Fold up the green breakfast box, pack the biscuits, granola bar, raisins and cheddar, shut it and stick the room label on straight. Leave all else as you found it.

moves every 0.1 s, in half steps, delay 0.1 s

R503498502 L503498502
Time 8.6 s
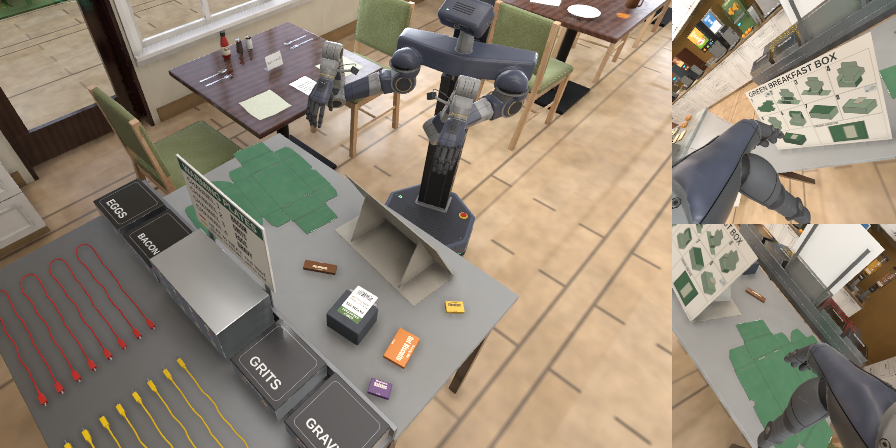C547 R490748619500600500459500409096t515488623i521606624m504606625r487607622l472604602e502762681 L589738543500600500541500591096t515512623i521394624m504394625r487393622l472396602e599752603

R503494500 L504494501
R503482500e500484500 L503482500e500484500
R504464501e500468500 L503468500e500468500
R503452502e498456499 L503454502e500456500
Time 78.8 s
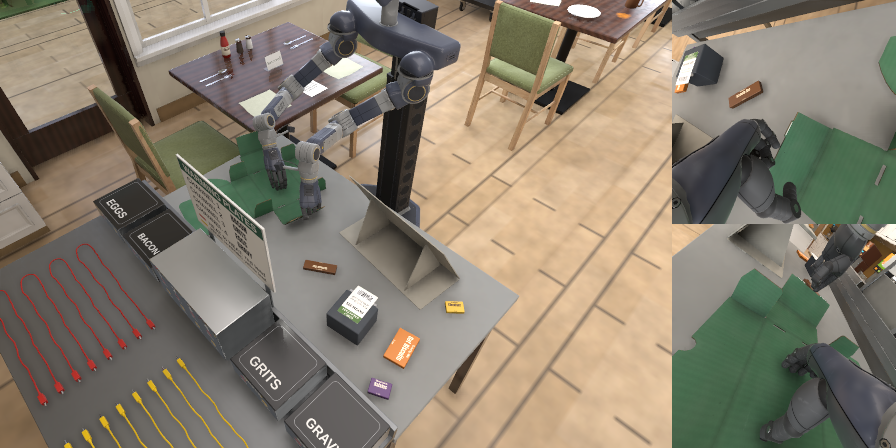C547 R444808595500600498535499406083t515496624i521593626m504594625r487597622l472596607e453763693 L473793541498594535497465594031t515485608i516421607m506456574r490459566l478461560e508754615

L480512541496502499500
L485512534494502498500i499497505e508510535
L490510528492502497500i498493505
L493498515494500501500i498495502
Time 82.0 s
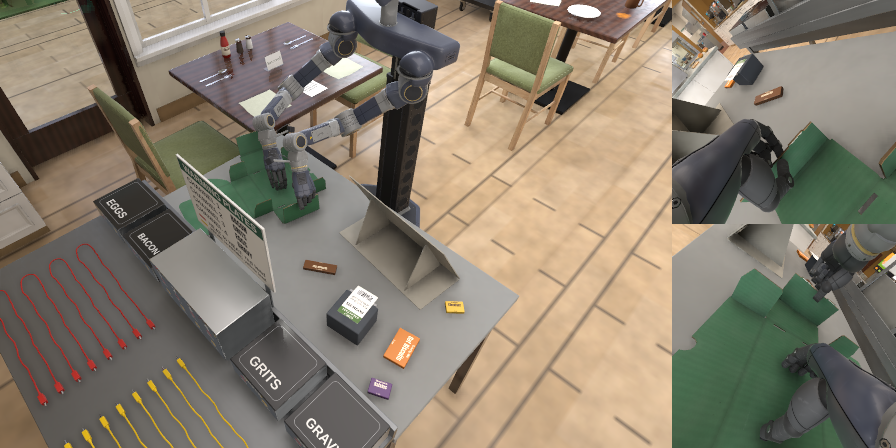C547 R444808595500600498535499406083t515496624i521594626m504594625r487597622l472596607e452762693 L468795546499600502473498596000t520457603i520440606m506456564r490459558l478460552e514761626

L490472513t500486492i501517490m500499499l500499499
L492464514500500500500t501485491r499499499
L490460515503500500500i504517489r499499499
L489460517507500501500
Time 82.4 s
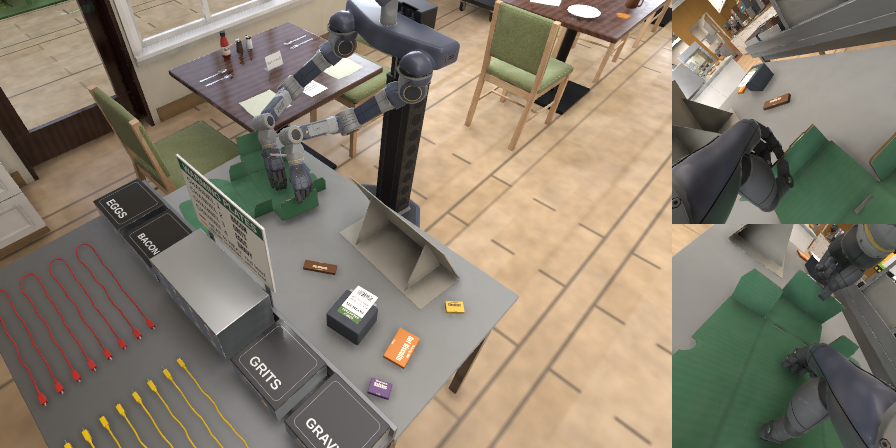C547 R444808595500600498535499406083t515496624i522594626m505594625r487597622l472596607e452762693 L466790548501600495471505595000t519457604i518441607m506455563r490458557l478459551e514761628

L489466517509502502500e481472508
L489472520508502503500
L488478521506500502500
L492486517
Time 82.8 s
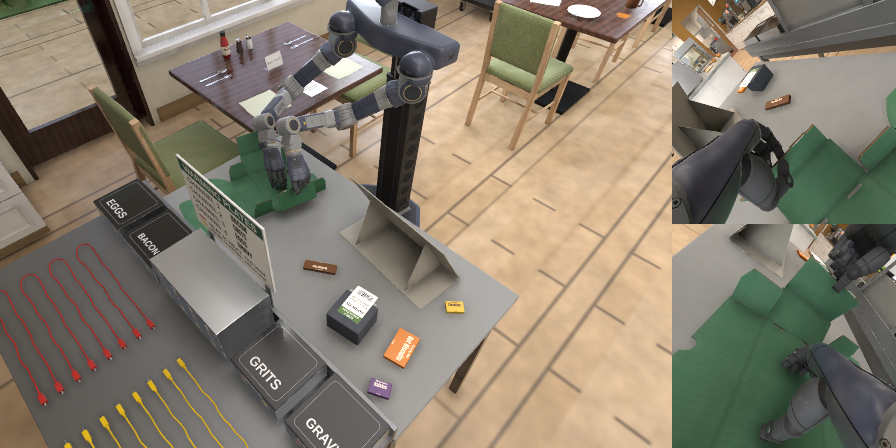C547 R444808595500600498535499406083t515496624i521594626m505594625r487597622l472596607e452762693 L463782552499600499471500596000t518457604i518441607m506455563r490457556l478458551e510756630

L497496508500502500500
L511508486506502502500
L524520463519500505500
L531532451529500508500
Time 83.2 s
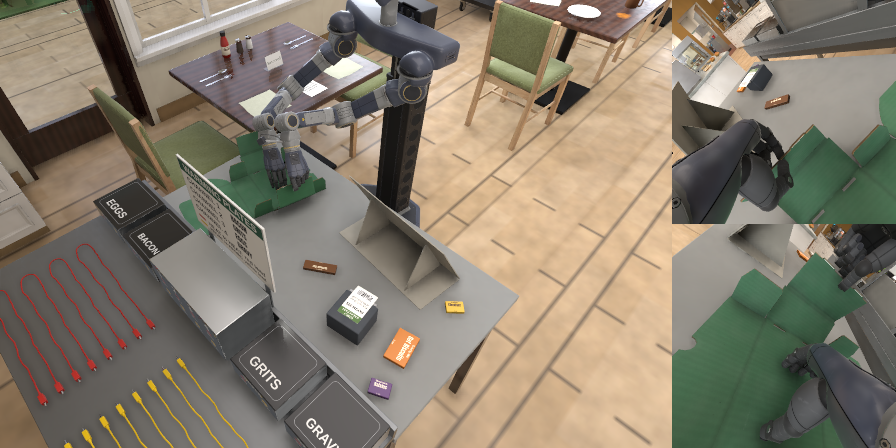C547 R444808595500600498535499406083t515496624i521594626m504594625r487597622l472596607e452762693 L463781553499600501471498596000t519457604i518441607m506455563r490457556l478458551e509754630

L530538452535502510500t501487491i503515491
L526534462533502511500t500494497i501507497
L521530471527500508500t500501500i500499500
L515522478518500507500t500502500i500498500
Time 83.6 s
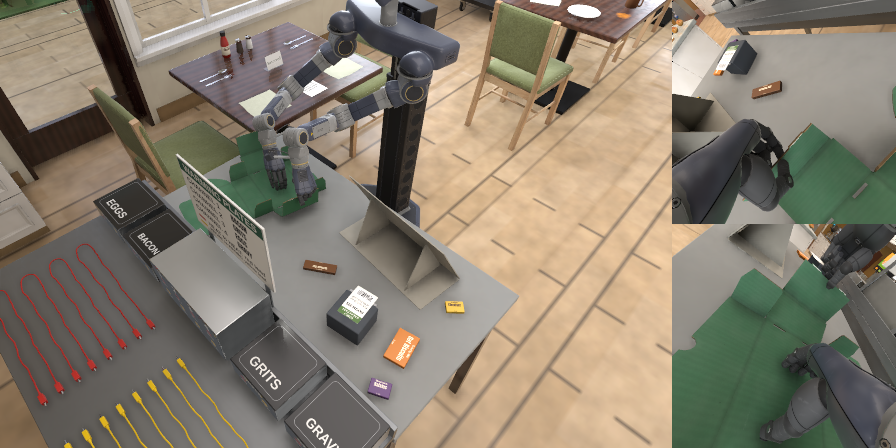C547 R444808595500600498535499406083t515496624i522594626m505594625r487597622l472596607e453763693 L469788544491596526472472592000t519457605i518441607m506455563r490457556l478458551e506751619

L508514486512500504500t500501500i500499500
L508492486t500501500i500499500
L511468483t500502500i500498500
L507446491496508499500t499514501i498489500m500501504r500500503l500501503e488476498
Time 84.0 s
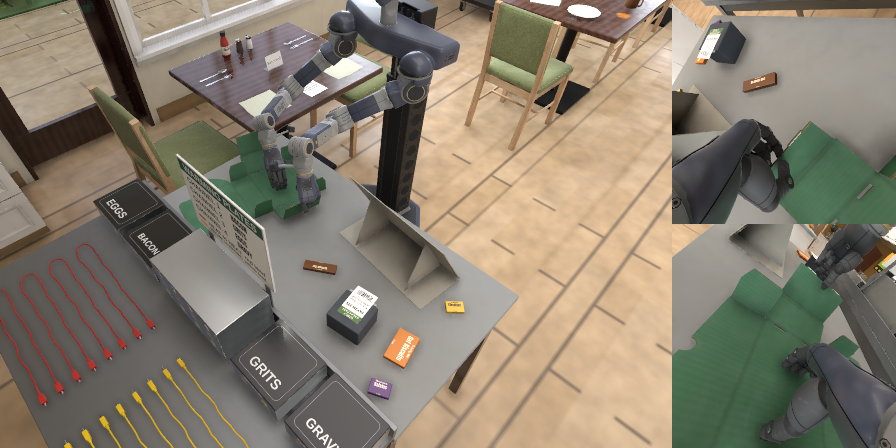C547 R444808595500600498535499406083t515496624i521594626m505594625r487597622l472596607e452762693 L470789542489594534473465590000t519458605i518440607m506455563r490457556l478458551e505750615

L499432504491520498500t498522503i497481503m500501506r500501504
L489432520487526497500t497521504m500500506r501503504l501502506
L486440527484528498500t498512502i499492501m500500506r500502505
L488452528484526498500t499507500m500500505r500501505l500500503
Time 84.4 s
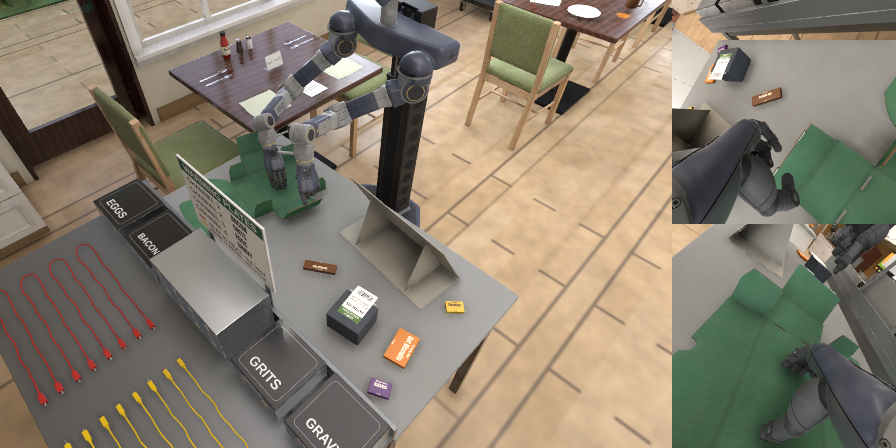C547 R444808595500600498535499406083t515496624i521594626m504594625r487597622l472596607e453762693 L471776542494596529484471594023t517478608i516423610m506456568r490459560l478460555e503746617

L490462523487520497500t500504500m500500504r500499503l500500502
L494478513494512498500m500500502r500500502
L498492503r500500502
Ll501500501
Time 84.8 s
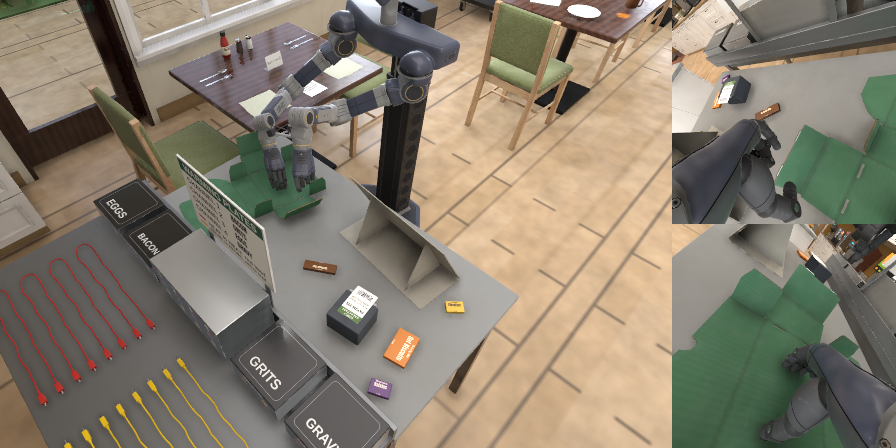C547 R444808595500600498535499406083t515496624i521594626m504594625r487597622l472596607e453762693 L469767547499598520498480598031t516485608i516421609m506456574r490460565l478461558e504746622

L500502500500500500500
L500502500
hold
hold
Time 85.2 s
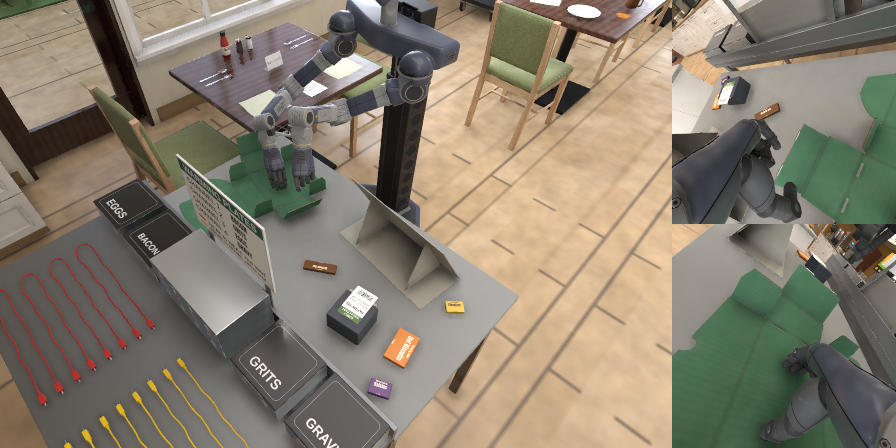C547 R444808595500600498535499406083t515496624i521594626m504594625r487597622l472596607e453762693 L469767547499598520498480598031t516485608i516421609m506456574r490460566l479461559e504746622

hold
L501502498
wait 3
Li500499501
Lt501503506i499495508
Lt502511513i499485514
Lt499520514i500479512
Lt497521508i501482505
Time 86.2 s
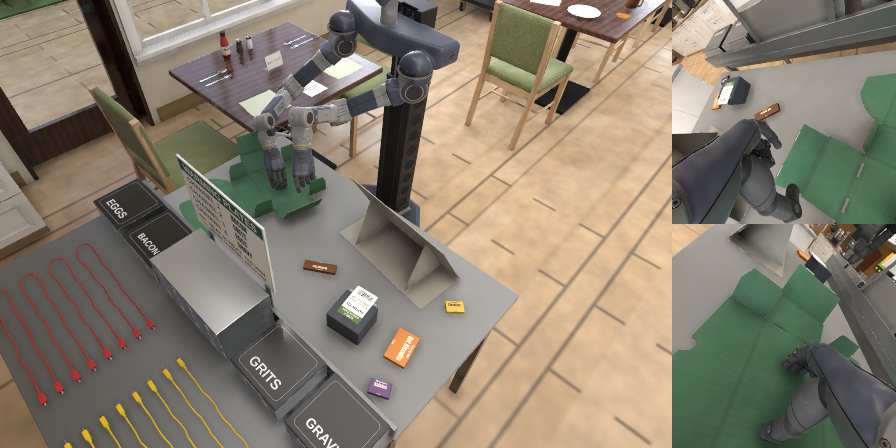C547 R444808595500600498535499406083t515496624i521594626m504594625r487597622l472596607e453762693 L469767547499598520498480598045t518493618i514409621m506456574r490460566l479461559e504746622

Lt499515502i501492502
Lt500507500i500496500
hold
hold
